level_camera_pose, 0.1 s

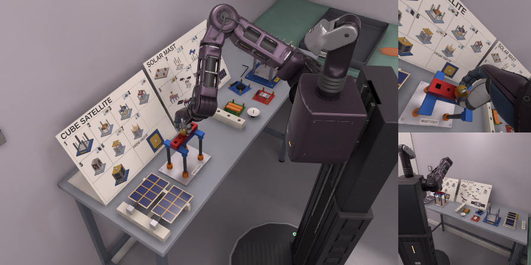R -53 913 905, 0 100 -1, -61 1 79, 22, tips 12 22 104, 20 57 105, 6 57 105, -8 34 48, -18 34 44. Base. Camera 1099, 0 71 70, 100 0 0
R487728476500600499439501579022t500500500i500500500m500500500r500500500l500500500 B500500500

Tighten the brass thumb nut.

R487728476500600500482500598022t500499500i500501500m500501500r500500501
